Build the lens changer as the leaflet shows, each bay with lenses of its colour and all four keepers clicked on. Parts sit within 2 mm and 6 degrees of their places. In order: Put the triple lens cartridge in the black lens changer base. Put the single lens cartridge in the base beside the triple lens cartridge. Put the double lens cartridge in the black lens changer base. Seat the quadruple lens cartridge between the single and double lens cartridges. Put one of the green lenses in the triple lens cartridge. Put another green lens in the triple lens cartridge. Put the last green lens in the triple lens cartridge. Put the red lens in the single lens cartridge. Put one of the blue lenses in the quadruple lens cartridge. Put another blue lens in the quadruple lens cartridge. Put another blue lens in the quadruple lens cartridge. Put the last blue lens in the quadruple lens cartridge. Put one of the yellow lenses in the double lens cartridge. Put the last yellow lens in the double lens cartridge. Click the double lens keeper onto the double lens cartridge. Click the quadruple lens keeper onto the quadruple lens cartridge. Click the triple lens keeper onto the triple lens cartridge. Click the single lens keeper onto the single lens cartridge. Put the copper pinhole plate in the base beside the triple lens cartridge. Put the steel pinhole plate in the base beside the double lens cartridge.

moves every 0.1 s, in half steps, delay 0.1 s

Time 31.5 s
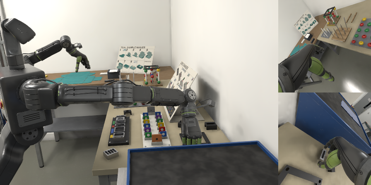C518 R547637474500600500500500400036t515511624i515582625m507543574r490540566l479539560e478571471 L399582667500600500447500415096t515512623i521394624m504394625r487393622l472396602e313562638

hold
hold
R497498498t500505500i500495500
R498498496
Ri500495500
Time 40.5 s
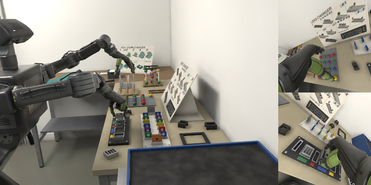C518 R465624550500600500600500503024t515519624i514572625m507545563r490543556l478542551e441563472 L472582617500600500408500460096t515512623i521394624m504394625r487393622l472396602e386562641

R497526498e503540500
R497516498e500530500
Re499516504
R500500497500500500500
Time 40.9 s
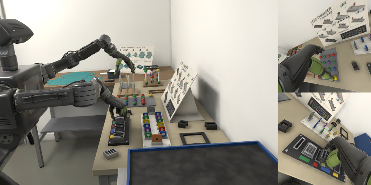C518 R465629550500600500600500503024t515519624i514572625m507545563r490543556l478542551e441570471 L472582617500600500408500460096t515512623i521394624m504394625r487393622l472396602e386562641

hold
hold
R497496498
hold
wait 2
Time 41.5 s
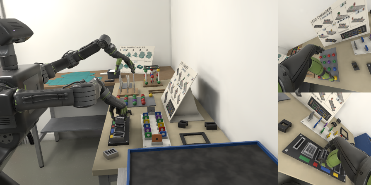C518 R465629550500600500600500503024t515519624i514572625m507545563r490543556l478542551e441570471 L472582617500600500408500460096t515512623i521394624m504394625r487393622l472396602e386562641

hold
hold
R499498494
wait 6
R498496499
hold
R497498500
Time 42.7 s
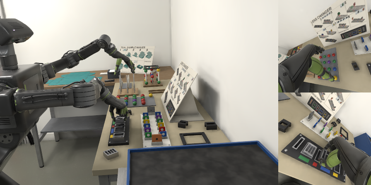C518 R465629549500600500600500503024t515519624i514572625m507545563r490543556l478542551e441570471 L472582617500600500408500460096t515512623i521394624m504394625r487393622l472396602e386562641

R496500502e498514509
R496506502e498522506
R497516500e498528503
R498520499e498526503
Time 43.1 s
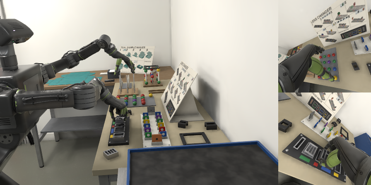C518 R465630550500600500600500503024t515519624i514572625m507545563r490543556l478542551e441574471 L472582617500600500408500460096t515512623i521394624m504394625r487393622l472396602e386562641

R500520497e497528500
R500514497e497524500
R497506498
hold
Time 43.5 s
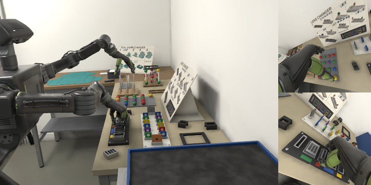C518 R465634550500600500600500503024t515519624i514572625m507545563r490543556l478542551e441578471 L472582617500600500408500460096t515512623i521394624m504394625r487393622l472396602e386562641

hold
R498502499t500518496i503482496
Rt500507499i501493499
Rt500499500i500501500
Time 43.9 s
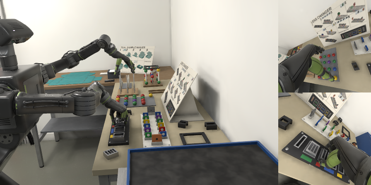C518 R465634550500600500600499503025t514519624i515573625m507545563r490543556l478542551e441578471 L472582617500600500408500460096t515512623i521394624m504394625r487393622l472396602e386562641

Rt501497500i500503500
Rt501496500i500505500
R498502496t500493500i500510500m500499505r500499502l500499501
Rt500493500i500510500m500499506r500498506l501498505
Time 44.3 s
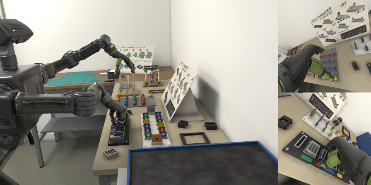C518 R465634550500600500600500503031t515515624i514576625m507545563r490543556l478542551e441578471 L472582617500600500408500460096t515512623i521394624m504394625r487393622l472396602e386562641

R497494498i501506500m500500506r500498504l500498504
R498474499t500499500i501500500m500500506r500498506l501498506
R500452497t500501500m500499505r500499505
R505432484500498500500t500502500m500499504r500499505l501500504
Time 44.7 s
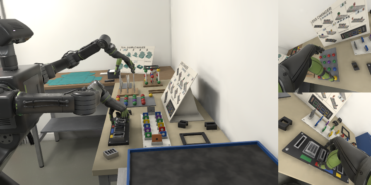C518 R465630550500600500600500503038t515510624i515583625m507544572r490540563l479539557e441575471 L472582617500600500408500460096t515512623i521394624m504394625r487393622l472396602e386562641

R511422466500494500500r500500502l500500502
R522446439500494500500r500500501l500500501
R530480415500494500500
R536494404500494500500e501504410
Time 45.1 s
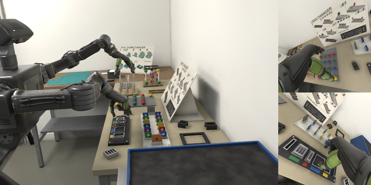C518 R470619537500600500600500507037t515511624i515583625m507543574r490540566l478539559e443569457 L472582617500600500408500460096t515512623i521394624m504394625r487393622l472396602e386562641

R537498402500494500500
R536500404500494500500
R534498405500494500500
R534496405500494500500
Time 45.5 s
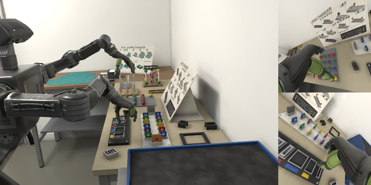C518 R479619516500600500599500512037t515511624i515583625m507543574r490540566l478539559e440569436 L472582617500600500408500460096t515512623i521394624m504394625r487393622l472396602e385562641

R537498402500494500500
R537498402500494500500
R537498402500494500500
R536498404500494500500
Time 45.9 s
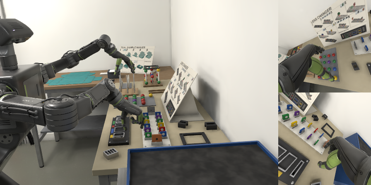C518 R487619495500600500599500517037t515511624i515583625m507543574r490540566l478539559e433569419 L472582617500600500408500460096t515512623i521394624m504394625r487393622l472396602e385562641

R534500405500494500500
R532502411500494500500
R529508419500496500500
R521524440500496500500
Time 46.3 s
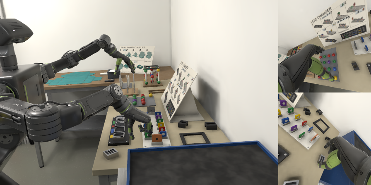C518 R495620476500600500598500521037t515511624i515583625m507543574r490540566l478539559e426570407 L472582617500600500408500460096t515512623i521394624m504394625r487393622l472396602e385562641

R514540463
R505542484
R499538494
R497526498
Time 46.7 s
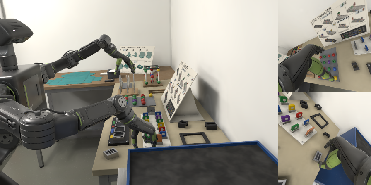C518 R497628471500600500597500522037t515511624i515583625m507543574r490540566l478539559e424573406 L472582617500600500408500460096t515512623i521394624m504394625r487393622l472396602e385562641

R497516498
R498506499
hold
hold
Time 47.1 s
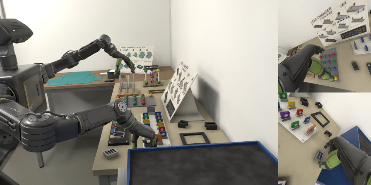C518 R497631471500600500598500522037t515511624i515583625m507543574r490540566l478539559e424575406 L472582617500600500408500460096t515512623i521394624m504394625r487393622l472396602e385562641

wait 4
R494514501500498500500
R493528502
R494528501500498497500
R497520498
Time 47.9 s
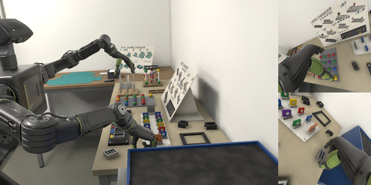C518 R496635472500600500597500523037t515511624i515583625m507543574r490540566l478539559e424577406 L472582617500600500408500460096t515512623i521394624m504394625r487393622l472396602e385562641

R497510498500500500500
hold
R498498499
hold
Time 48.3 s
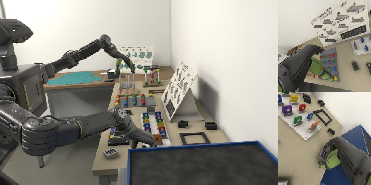C518 R496638472500600500597500523037t515511624i515583625m507543574r490540566l478539559e424578406 L472582617500600500408500460096t515512623i521394624m504394625r487393622l472396602e385562641

Rt501504500i500495500
hold
R498500499t500504500i500495500
Rt500504500i500495500
Rt500504500i500495500
